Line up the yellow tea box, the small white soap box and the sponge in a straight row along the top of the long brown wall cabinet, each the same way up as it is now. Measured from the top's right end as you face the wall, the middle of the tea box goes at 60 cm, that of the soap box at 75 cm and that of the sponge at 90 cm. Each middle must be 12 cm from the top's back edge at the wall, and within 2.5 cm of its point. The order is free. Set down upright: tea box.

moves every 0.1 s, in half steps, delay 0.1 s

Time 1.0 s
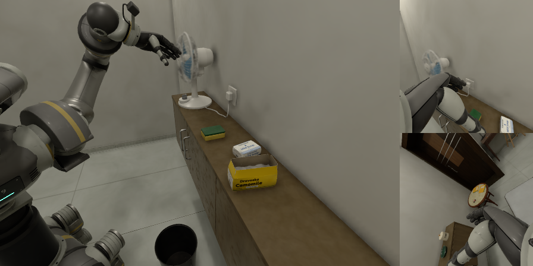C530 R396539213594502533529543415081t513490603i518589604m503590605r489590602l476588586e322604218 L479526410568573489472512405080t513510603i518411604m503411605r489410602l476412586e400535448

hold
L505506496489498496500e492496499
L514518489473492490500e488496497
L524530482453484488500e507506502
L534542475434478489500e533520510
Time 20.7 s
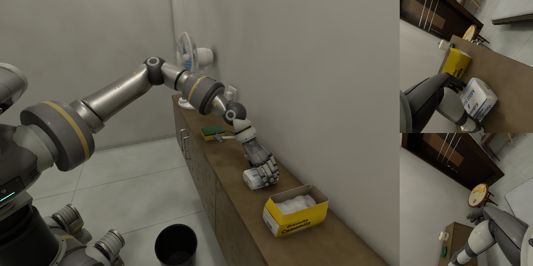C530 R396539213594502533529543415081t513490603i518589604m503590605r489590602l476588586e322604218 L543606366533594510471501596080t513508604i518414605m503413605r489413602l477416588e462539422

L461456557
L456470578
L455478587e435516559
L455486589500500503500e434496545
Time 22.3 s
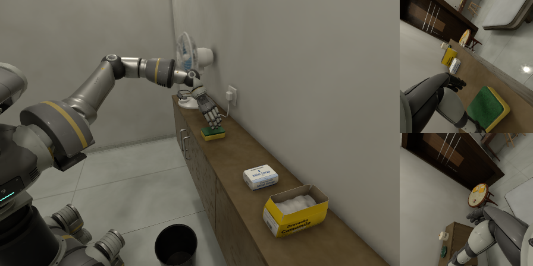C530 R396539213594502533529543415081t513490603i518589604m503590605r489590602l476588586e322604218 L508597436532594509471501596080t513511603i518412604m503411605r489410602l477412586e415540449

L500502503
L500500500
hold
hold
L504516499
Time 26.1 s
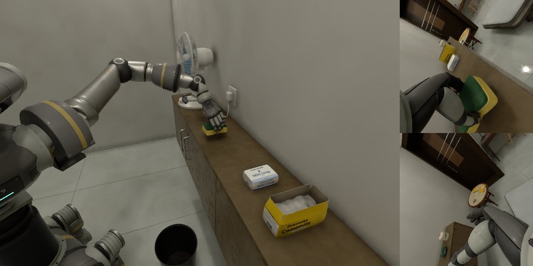C530 R396539213594502533529543415081t513490603i518589604m503590605r489590602l476588586e322604219 L515602433531595509470500596047t513492605i517432605m503432605r489436602l477436592e422544449

L550496417t500495499
L551502414e553524487
L551508414
L548516424
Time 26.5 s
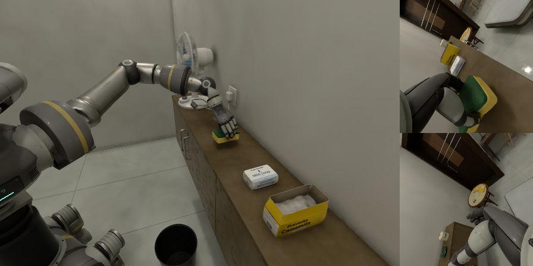C530 R396540213594502533529543415081t513490603i518589604m503590605r489590602l476588586e322604218 L525601416530595510470500596048t513492605i517431605m503432605r489436602l477436592e432546447

L537528439
L524534459t499494500
L514530479
L507522492t499496500i500501500m500499500r500501500l499499500
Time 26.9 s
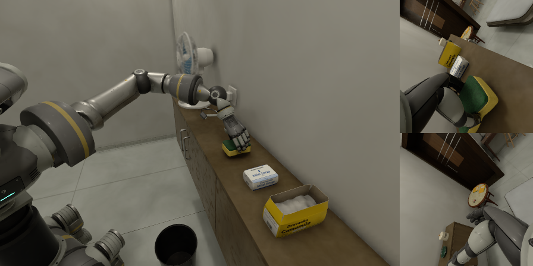C530 R396539213594502533529543415081t513490603i518589604m503590605r489590602l476588586e322604218 L533607403530595510471500596048t513493604i517431605m503432605r489436602l477436592e442555444

L500512497t499504501i500493501m500492501r500491502l499491500
L498506501t499514500i500486501m500483501r500481501l499481497
L498502501t500516499i500485500m500481500r501478499l500480495
Lt500513498i500487498r501482498
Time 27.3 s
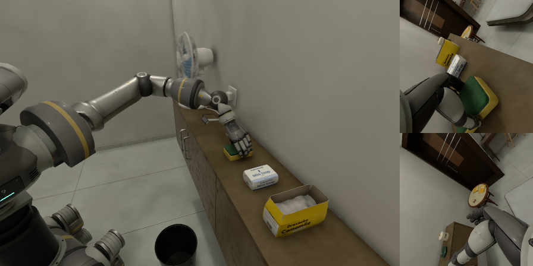C530 R396539213594502533529543415081t513490603i518589604m503590605r489590602l476588586e322604218 L534610402531595509470500596062t513499605i517424607m503424606r489427604l476427592e443557444

Lt500506498r500491498l500493496
hold
L499494498
L494480499
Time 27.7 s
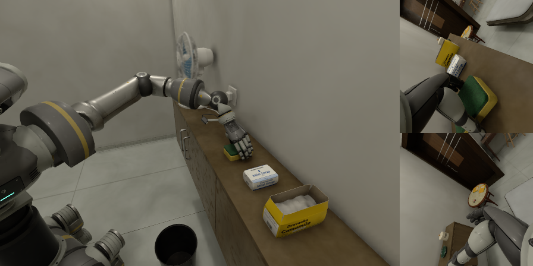C530 R396539213594502533529543415081t513490603i518589604m503590605r489590602l476588586e322604218 L534610402531595509471500596080t513510603i517411604m503411606r489410602l477414587e443557444

L488460497
L480444493
L470432490e472458503
L458424487e461448505
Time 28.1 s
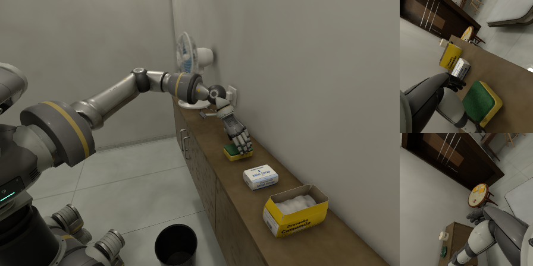C530 R396539213594502533529543415081t513490603i518589604m503590605r489590602l476588586e322604218 L531602401531595509471500596080t512511603i517411604m503411606r489410602l477415587e440551444

L444422482e448440504
L432426479e441440502
L429440479e438450501
L433452481
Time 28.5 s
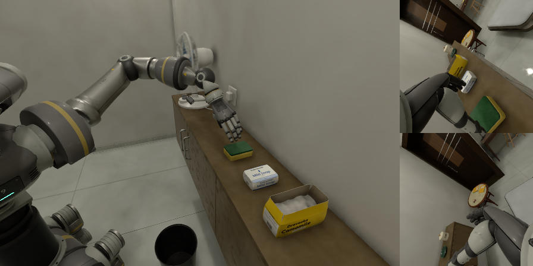C530 R395539213594502533529543415081t513490603i518589604m503590605r489590602l476588586e322604218 L520586397531595510470500596080t512511603i517411604m503411606r489410602l477415587e430539445

L441462482
L454472485
L470484490
L486494495
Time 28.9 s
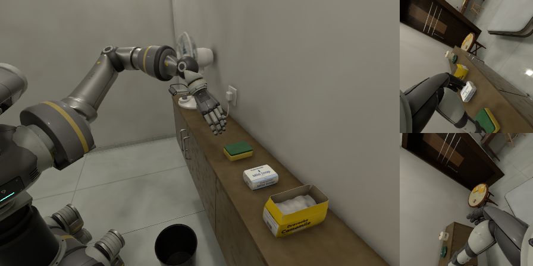C530 R395539213594502533529543415081t513490603i518589604m503590605r489590602l476588586e322604218 L507578393531595510470500596080t512511603i517411604m503411606r489410602l477414587e419532445

hold
hold
hold
hold
